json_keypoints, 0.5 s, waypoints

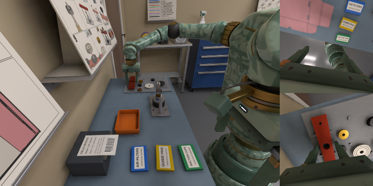R 594 -372 31, 1 0 -100, -100 1 -1, 53. L 346 272 188, 0 0 -100, 0 -100 0, 110. Base. Camera 531 438 434, 2 -85 -53, -100 1 -4
{"right": {"points": [593.3, -372.4, 151.3, 630.9, -372.4, 31.7, 558.0, -371.8, 30.9]}, "left": {"points": [346.4, 271.9, 307.9, 346.4, 206.9, 187.8, 346.2, 336.9, 187.9]}, "base": [0.0, 0.0, 0.000]}

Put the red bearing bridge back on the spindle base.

{"right": {"points": [593.3, -371.9, 147.9, 619.1, -371.9, 28.1, 570.2, -371.5, 27.6]}, "base": [0.0, 0.1, 0.000]}
